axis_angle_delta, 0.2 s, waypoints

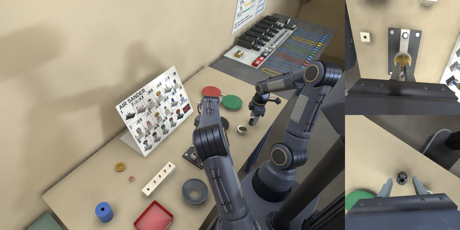R 292 -444 44, 0 0 -100, -57 82 1, 55. L 404 -117 103, 0 0 -100, 100 0 0, 12. Base. Camera 89 508 969, 44 -54 -72, -77 -63 -1

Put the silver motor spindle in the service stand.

right position: 0.0 0.0 -1.3; rotation: -0.57 -0.77 0.28 0.2; gripper: 5.5
left position: 0.0 -0.1 0.0; rotation: -1.00 0.01 -0.03 0.3; gripper: 2.5
base: 0.0 0.0 0.0
